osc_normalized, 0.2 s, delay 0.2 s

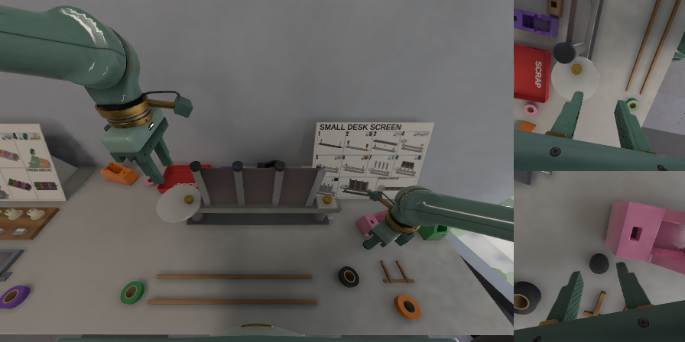R 354 -372 46, -1 0 -100, 50 -86 0, 44. L 399 204 326, -1 0 -100, -100 -1 1, 42. Base. Head 0 47. Camera 145 0 593, 68 0 -73, 0 -100 0

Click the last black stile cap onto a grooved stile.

[0.000, -0.001, -0.036, 0.000, 0.000, 0.000, 0.20, 0.000, 0.000, 0.000, 0.000, 0.000, 0.000, 0.24, 0.000, 0.000, 0.000, 0.000, 0.000]
